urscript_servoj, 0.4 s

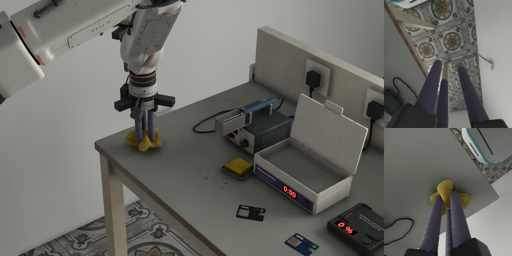R joints 115 14 39 106 -58 -50 -7, 529 -57 37, 0 0 -100, -100 -5 0, 19. L joints 100 37 67 90 -57 -86 72, 648 173 112, 0 0 -100, 7 100 0, 40. Torso joints 703. Camera -214 -1190 919, 52 66 -54, 79 -62 1
servoj([2.0032, 0.2388, 0.6772, 1.8414, -1.0166, -0.8749, -0.1260]) # right
rq_move(213) # right
servoj([1.7410, 0.6472, 1.1608, 1.5783, -0.9941, -1.5032, 1.2482]) # left
rq_move(168) # left
set_torso([0.703])

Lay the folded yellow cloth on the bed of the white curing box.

servoj([2.0673, 0.2754, 0.7147, 1.8722, -0.9458, -0.9464, -0.1379]) # right
rq_move(226) # right
servoj([1.7394, 0.6466, 1.1607, 1.5764, -0.9949, -1.5022, 1.2469]) # left
